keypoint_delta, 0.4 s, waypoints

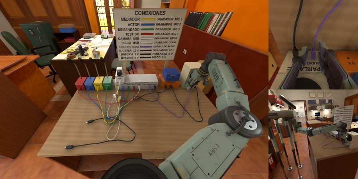R 422 456 560, -3 97 25, -100 -2 -5, 26. Base. Head 0 41. Camera 503, 0 66 75, 100 0 0

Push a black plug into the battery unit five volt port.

R499478485 B500500500
